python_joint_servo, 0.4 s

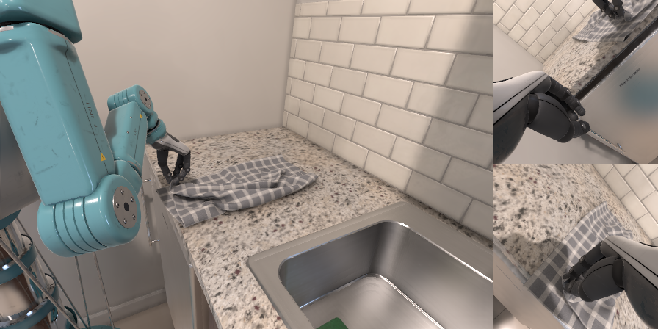R joints -17 23 -15 137 -9 -97 58, 280 -265 964, -11 8 -99, 80 -58 -13, 0, tips 14 41 124, 21 53 126, 5 50 124. L joints 2 27 -45 124 15 -56 6, 308 31 956, 12 -13 -98, -66 73 -18, 10, tips 15 -34 124, 21 -59 125, 4 -60 125. Torso joints 470. Camera -243 -619 1324, 85 25 -46, 30 -95 5
right.servo_j([-0.299, 0.407, -0.254, 2.394, -0.156, -1.686, 1.011])
right.gripper.move(0.000)
right.move_thumb(0.014, 0.041, 0.124)
right.move_index(0.021, 0.053, 0.126)
right.move_middle(0.005, 0.050, 0.124)
left.servo_j([0.038, 0.473, -0.792, 2.157, 0.259, -0.978, 0.107])
left.gripper.move(0.010)
left.move_thumb(0.015, -0.034, 0.124)
left.move_index(0.021, -0.059, 0.125)
left.move_middle(0.004, -0.060, 0.125)
torso.move(0.470)

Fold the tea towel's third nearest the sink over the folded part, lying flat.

right.servo_j([-0.286, 0.359, -0.353, 2.311, -0.319, -1.609, 1.069])
right.move_thumb(0.018, 0.071, 0.109)
right.move_index(0.019, 0.032, 0.115)
right.move_middle(0.004, 0.042, 0.119)
